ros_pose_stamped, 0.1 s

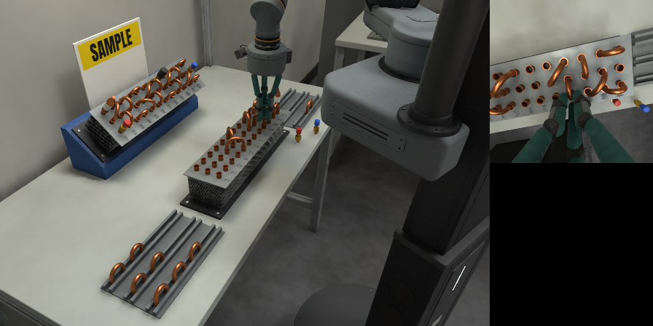R 437 61 132, 1 1 -100, 82 -57 1, 12. Base. Camera -292 692 678, 64 -49 -60, -61 -79 0
pose: {position: {x: 0.4372, y: 0.0612, z: 0.1324}, orientation: {x: -0.886, y: -0.464, z: -0.006, w: 0.000}}
gripper: {position: 0.0116}
base: {forward: 0.0000, left: 0.0000, turn_left: 0.000}

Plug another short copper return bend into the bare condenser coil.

pose: {position: {x: 0.4372, y: 0.0614, z: 0.1309}, orientation: {x: -0.886, y: -0.464, z: -0.007, w: 0.000}}
gripper: {position: 0.0000}
base: {forward: -0.0002, left: -0.0001, turn_left: 0.000}
